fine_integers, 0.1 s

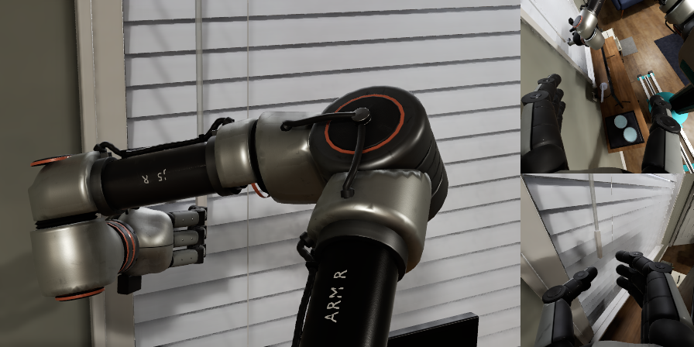R 658 -457 1256, 64 -75 -17, -76 -65 3, 27, tips 0 -24 144, 23 21 146, 0 21 146, -23 21 146. L 481 67 1436, 1 -79 -61, -91 25 -34, 126, tips 0 76 145, 23 -74 147, 0 -74 147, -23 -74 147. Camera -304 -53 1605, 85 -46 -26, -48 -88 0
65822,-45650,125639,18771,-8334,15603,2731,0,-2403,14417,2303,2098,14626,0,2098,14626,-2303,2098,14626,48059,6692,143586,13410,-20751,10256,12610,0,7576,14485,2303,-7410,14652,0,-7410,14652,-2303,-7410,14652

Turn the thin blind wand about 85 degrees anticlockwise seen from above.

69941,-46731,124662,17980,-9034,15456,2900,0,-2454,14466,2303,2249,14633,0,2249,14633,-2303,2249,14633,48050,6673,143589,13396,-20740,10264,12610,0,7576,14485,2303,-7410,14652,0,-7410,14652,-2303,-7410,14652
